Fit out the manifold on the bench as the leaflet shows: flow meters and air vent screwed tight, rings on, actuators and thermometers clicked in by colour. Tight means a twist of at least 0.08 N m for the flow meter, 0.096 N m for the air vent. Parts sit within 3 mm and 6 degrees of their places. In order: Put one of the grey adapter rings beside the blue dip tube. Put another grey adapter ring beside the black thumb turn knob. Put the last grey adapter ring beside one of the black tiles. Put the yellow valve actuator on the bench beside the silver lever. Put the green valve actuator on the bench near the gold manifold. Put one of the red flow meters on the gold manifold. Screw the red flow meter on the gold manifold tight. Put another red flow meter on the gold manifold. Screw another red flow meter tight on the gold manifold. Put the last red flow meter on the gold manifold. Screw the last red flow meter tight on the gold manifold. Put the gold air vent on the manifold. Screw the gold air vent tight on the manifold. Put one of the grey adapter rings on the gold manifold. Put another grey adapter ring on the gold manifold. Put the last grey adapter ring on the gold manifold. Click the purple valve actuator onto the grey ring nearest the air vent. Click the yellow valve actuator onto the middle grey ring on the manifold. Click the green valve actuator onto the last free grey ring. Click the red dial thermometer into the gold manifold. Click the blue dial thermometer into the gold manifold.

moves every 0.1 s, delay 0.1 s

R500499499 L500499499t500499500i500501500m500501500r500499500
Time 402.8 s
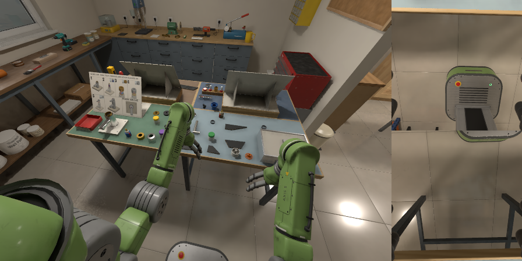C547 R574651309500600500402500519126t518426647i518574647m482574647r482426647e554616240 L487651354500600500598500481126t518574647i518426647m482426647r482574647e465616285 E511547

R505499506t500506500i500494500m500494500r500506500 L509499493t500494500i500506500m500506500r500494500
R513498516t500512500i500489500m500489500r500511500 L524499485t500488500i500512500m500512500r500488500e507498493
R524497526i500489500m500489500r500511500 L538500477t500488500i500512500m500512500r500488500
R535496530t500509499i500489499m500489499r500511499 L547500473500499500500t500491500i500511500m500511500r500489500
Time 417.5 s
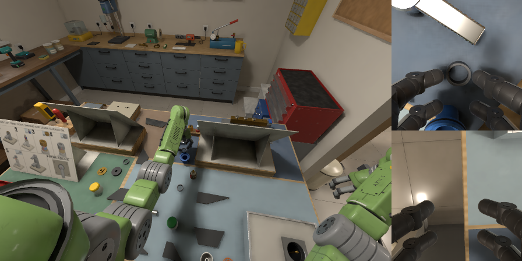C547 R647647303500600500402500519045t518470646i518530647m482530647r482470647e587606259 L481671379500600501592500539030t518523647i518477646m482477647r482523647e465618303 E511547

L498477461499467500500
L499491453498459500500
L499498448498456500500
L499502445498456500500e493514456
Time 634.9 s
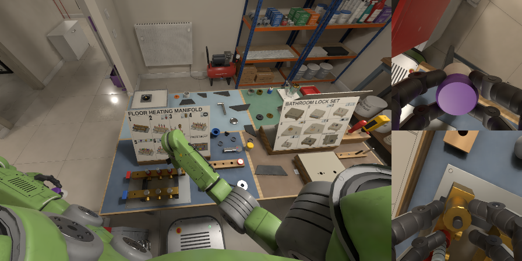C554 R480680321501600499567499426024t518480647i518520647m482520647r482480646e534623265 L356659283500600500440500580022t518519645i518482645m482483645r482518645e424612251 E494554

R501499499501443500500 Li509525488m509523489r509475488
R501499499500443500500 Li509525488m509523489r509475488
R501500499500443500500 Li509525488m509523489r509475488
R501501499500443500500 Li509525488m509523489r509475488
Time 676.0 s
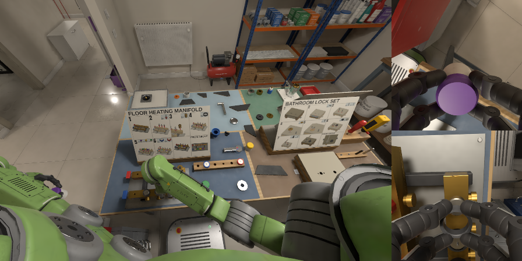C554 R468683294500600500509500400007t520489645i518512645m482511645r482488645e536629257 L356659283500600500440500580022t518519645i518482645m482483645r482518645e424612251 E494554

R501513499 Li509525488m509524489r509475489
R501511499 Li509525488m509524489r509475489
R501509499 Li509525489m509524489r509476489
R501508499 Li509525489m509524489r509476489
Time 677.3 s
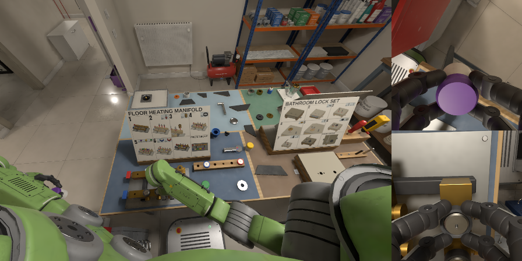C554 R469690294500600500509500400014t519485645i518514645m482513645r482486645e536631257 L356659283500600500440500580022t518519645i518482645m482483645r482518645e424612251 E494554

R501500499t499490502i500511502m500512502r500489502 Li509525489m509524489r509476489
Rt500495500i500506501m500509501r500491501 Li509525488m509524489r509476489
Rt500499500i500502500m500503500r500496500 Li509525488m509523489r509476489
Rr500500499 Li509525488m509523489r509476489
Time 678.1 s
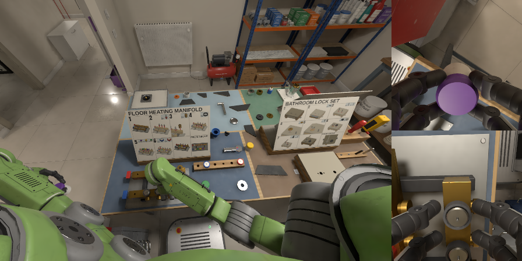C554 R471683296500600500510500400031t519477647i518523646m482523647r482477647e537629257 L360659292500600499439501579022t518519645i518482645m482483645r482518645e425612254 E494554

R544491524500496500500 L524500549500498500500i509525489m509524489r509476489
R549498527500496499500 L526500550501498500500i509525489m509524489r509476489
R550502528500496499500 L529500548501497500500i509525488m509524489r509476489
R550503528500496499500 L534500543501497500500i509525488m509524489r509476489
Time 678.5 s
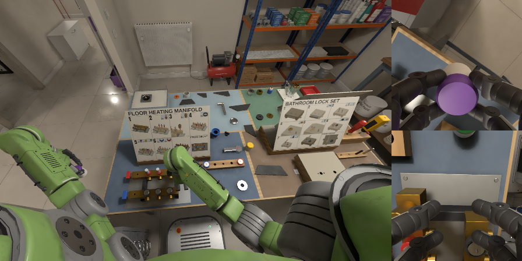C554 R489681306499600500515500401031t519477647i518523646m482523647r482477647e545628254 L369659312500600499436501577022t518519645i518482645m482483645r482518645e425613262 E494554

R550502528501496499500e510494494 L540500537501497500500i509525488m509523489r509476489
R551502528501496499500 L546501531501498500500i509525489m509524489r509476489
R551502528501496499500 L551501523501498500500i509525488m509524489r509476489
R551502528501496499500 L554501515501498500500i509525488m509524489r509476489
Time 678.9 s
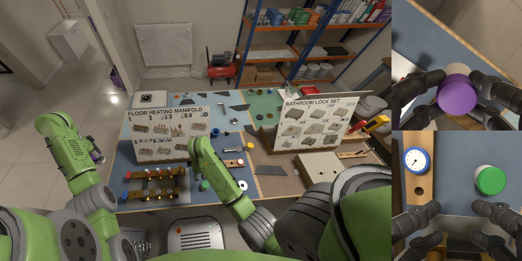C554 R509682319499600500521500402031t519477647i518523646m482523647r482477647e548626252 L387660326500600499433500575022t518519645i518482645m482483645r482518645e431615265 E494554

R551502528501495499500 L555501510500497500500i509525488m509524489r509476489
R551502528501495499500 L556502507i509525489m509524489r509476489
R550501529500496499500 L556502506500498499500i509525489m509524489r509476489
R550501529500496499500 L556502506501498499500i509525488m509524489r509476489
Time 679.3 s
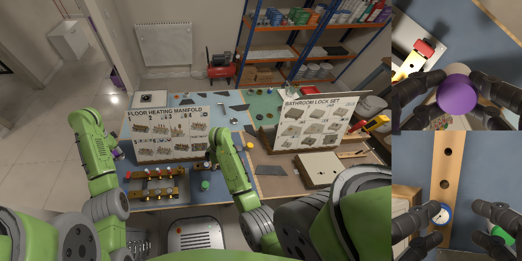C554 R529683331499600500527500404031t519477647i518523646m482523647r482477647e547625256 L410661330499600499431500572022t518519645i518482645m482483645r482518645e440619262 E494554

R550501529501496499500 L556502504500497499500i509525488m509524489r509476489
R550502528501496499500 L556502501i509525488m509524489r509476489
R550502528501496499500 L556502495500498499500i509525489m509524489r509476489
R550501528501496499500 L555503488500497499500i509525489m509524489r509476489
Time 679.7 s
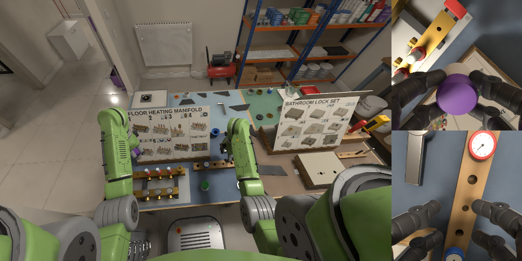C554 R549684342499600500533500405031t519477647i518523646m482523647r482477647e549624265 L433662331499600500429500570022t518519645i518482645m482483645r482518645e447621258 E494554

R550501528501496499500 L551503479500497499500i509525489m509524489r509476489
R550501528501496499500 L548503472500498499500i509525488m509524489r509476489e509501471
R549501528501495499500 L543504464500498499500i509525488m509524489r509476489e506498465
R549500528501495499500 L539504459500498499500i509525489m509524489r509476489e502500463
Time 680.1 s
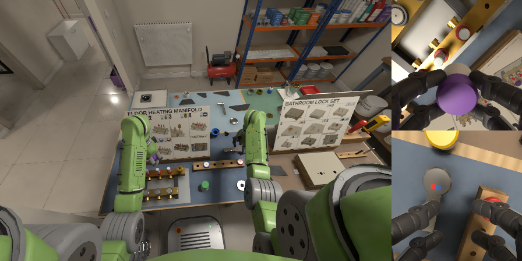C554 R569684354499600500538500408031t519477647i518523646m482523647r482477647e554622278 L453664321499600500426499567022t518519645i518482645m482483645r482518645e451623246 E494554

R546500526501496499500e520487534 L535504456499498499500i509525489m509524489r509476489e498504463
R542501524501497499500 L534503455499498499500i509525489m509524489r509476489
R528500516501498499500 L530503458499498499500i509525489m509524489r509476489
R512499507 L525504464499498499500i509525489m509524489r509476489
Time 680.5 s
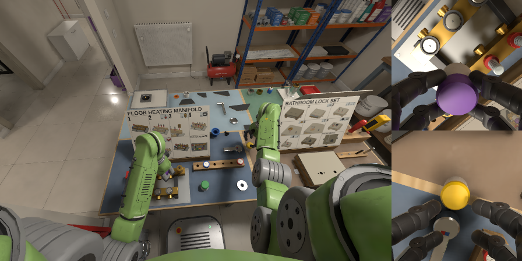C554 R585684364499600500542500409031t519477647i518523646m482523647r482477647e562617291 L467665304499600501424499565021t518519645i518482645m482483645r482518645e449624232 E494554

L515502476i509525489m509524489r509476489
L505501488i509525489m509524489r509476489
Li509525489m509524489r509476489
Li509525489m509524489r509476489
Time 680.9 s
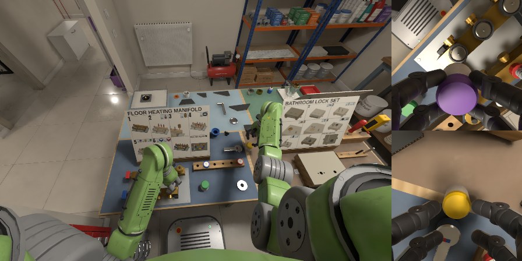C554 R586684365500600500543500410031t519477647i518523646m482523647r482477647e562616291 L471665298500600500423500564021t518519645i518482645m482483645r482518645e447625228 E494554

L500499500i509525489m509524489r509476489
R500500499 Li509525489m509524489r509476489
Lt499483493i509525489m509524489r509476489
R499500498 Li509525489m509524489r509476489
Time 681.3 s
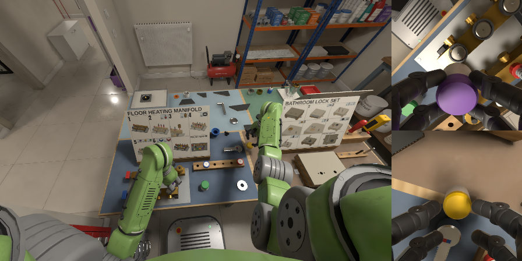C554 R585685365500600500543500410031t519477647i518523646m482523647r482477647e562617291 L471665298500600500423500564021t518519645i518482645m482483645r482518645e447625228 E494554

Li509525489m509524489r509476489
Li509525488m509523489r509476489
Li509525488m509523489r509476489
R499499500 Li509525488m509523489r509476489
L498503498i509525489m509524489r509476489
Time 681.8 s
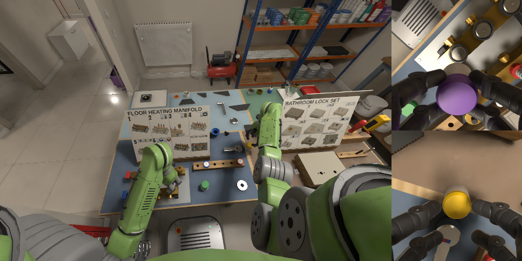C554 R585685365500600501543500410031t519477647i518523646m482523647r482477647e562617291 L471665298500600500423500564021t519519645i518482645m482483645r482518645e447625228 E494554

R499499499 L494512493i509525489m509524489r509475489
L490520489i509525489m509524489r509475489
L491524489i509525489m509524489r509476489
L494523493501500501500i509525489m509523489r509476489
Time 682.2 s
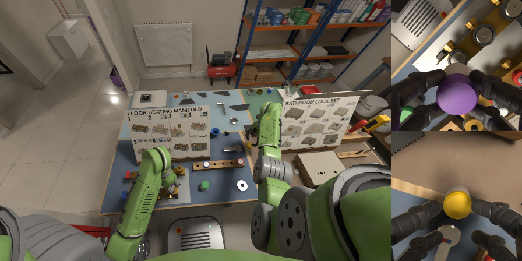C554 R585685365500600500543500410031t519477647i518523646m482523647r482477647e562617291 L469671295500600500423500564021t519519645i518482645m482483645r482518645e446628223 E494554

L497519496i509525489m509523489r509476489
L499515498i509525489m509523489r509476489
L499513499i509525489m509523489r509476489
L500511499i509525489m509523489r509476489
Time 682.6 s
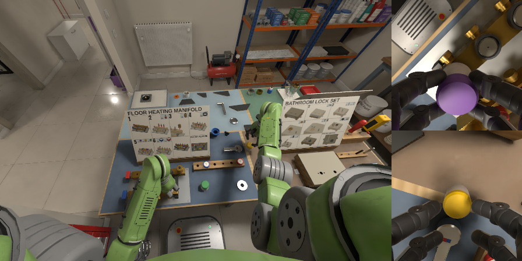C554 R585685365500600501543500410031t519477647i518523646m482523647r482477647e562617291 L468679294499600500423499564021t519519645i518482645m482483645r482518645e446631222 E494554

L500510499i509525489m509523489r509476489
L500509499i509525488m509524489r509476489
L499506499i509525488m509524489r509476489
Lt498482492i509525488m509524489r509475489
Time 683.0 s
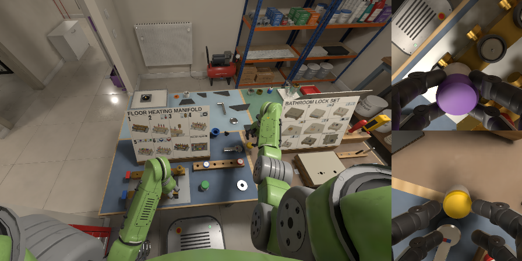C554 R585685365500600501543501410031t519477647i518523646m482523647r482477647e562617292 L468682295499600501423499564021t519519645i518482645m482483645r482518645e446632222 E494554

Li509526488m509524488r509475488
Li509526488m509525488r509474488
R500503500t500496500i500504500m500504500r500496500 Lt498481491i509528487m509526487r509473487
R500514500t500493500i500507500m500507500r500493500 Lt498480491i509529486m509527487r509472487
